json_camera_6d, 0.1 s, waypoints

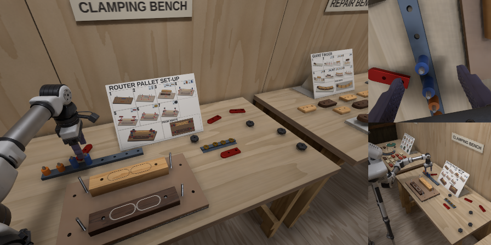R -387 98 670, 1 81 58, 36 54 -76, 74. Base. Head -18 36. Camera 582, 0 -81 -58
{"arm": {"position": [-0.387, 0.098, 0.670], "rotation": [0.934, -0.215, 0.285, 0.357, 0.543, -0.760], "gripper": 0.074}, "base": [0.000, 0.000, 0.000], "head": [-0.322, 0.622]}

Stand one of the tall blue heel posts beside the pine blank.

{"arm": {"position": [-0.394, 0.095, 0.674], "rotation": [0.934, -0.210, 0.289, 0.357, 0.550, -0.755], "gripper": 0.074}, "base": [0.000, 0.000, 0.000], "head": [-0.322, 0.622]}
